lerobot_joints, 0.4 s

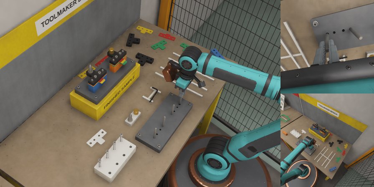R joints 3 -33 126 0 87 5, 322 -15 106, 0 0 -100, 15 99 0, 9. Camera 147 1043 1292, 22 -62 -76, -91 -41 7
{"j1.pos": 3.4, "j2.pos": -33.3, "j3.pos": 126.2, "j4.pos": 0.0, "j5.pos": 87.0, "j6.pos": 5.1, "grip.pos": 8}

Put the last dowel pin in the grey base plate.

{"j1.pos": 3.6, "j2.pos": -33.3, "j3.pos": 127.1, "j4.pos": 0.0, "j5.pos": 86.2, "j6.pos": 4.9, "grip.pos": 0}
